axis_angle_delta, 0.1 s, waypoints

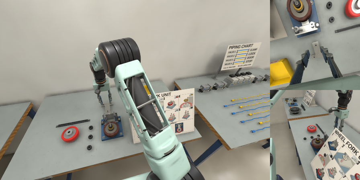R 580 195 131, 1 1 -100, 0 100 1, 48. Base. Camera 2 116 715, 73 -17 -66, -23 -97 0

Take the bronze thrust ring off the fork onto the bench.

position: -7.6 -0.7 4.1; rotation: -0.80 0.60 0.09 0.7
base: -0.1 0.1 0.0
